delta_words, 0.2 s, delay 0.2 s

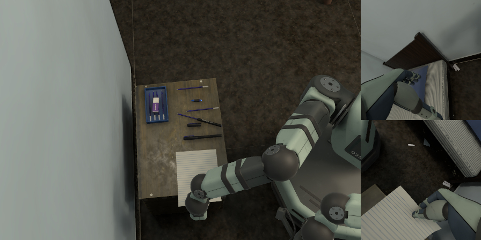R 1 1266 276, -3 74 68, 3 68 -73, 0, tips 12 35 106, 14 45 106, 5 37 63, -8 34 55. L 185 1042 50, 0 100 0, 65 0 76, 81, tips 13 10 103, 18 -89 104, 3 -89 105, -11 -90 102. Camera 1677, -5 91 42, 100 5 0

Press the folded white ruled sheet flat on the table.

R up 23 away 5 tipnear 3 cw 2 tipleft 2 open 1t501509497i501492497m500500496r500500497 L tipaway 0
